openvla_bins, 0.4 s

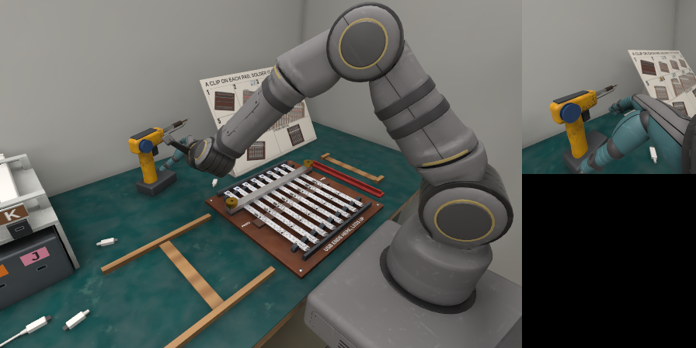R -223 -44 706, -79 35 50, 19 -65 74, 81, tips 13 -10 103, 18 88 105, 3 88 105. Base. Camera 450, 2 -85 -52

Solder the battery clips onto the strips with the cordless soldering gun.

121 130 133 121 127 184 255 128 128 128 128 128 128 128 128 128 128 128 128
